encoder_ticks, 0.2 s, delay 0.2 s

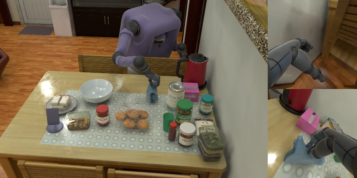R joints 68 53 -21 72 77 -86 -36, 626 -467 860, -1 -1 -100, 80 60 -1, 0, tips 16 28 106, 26 43 107, 7 44 107. L joints 4 10 -28 132 -1 -80 63, 419 82 665, 1 -54 -84, -92 -32 20, 83, tips 17 11 104, 26 -92 107, 7 -92 107. Torso joints 178. Camera 1559 -1417 1794, -62 52 -59, 64 77 0
2819,2654,1810,2864,2926,1067,1639,0,16,28,106,26,43,107,7,44,107,2096,2165,1732,3547,2041,1137,2766,83,17,11,104,26,-92,107,7,-92,107,178

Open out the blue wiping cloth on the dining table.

2839,2712,1842,2879,2966,1002,1634,0,20,57,93,26,25,95,7,33,102,2096,2165,1732,3547,2041,1137,2766,83,17,11,104,26,-92,107,7,-92,107,178
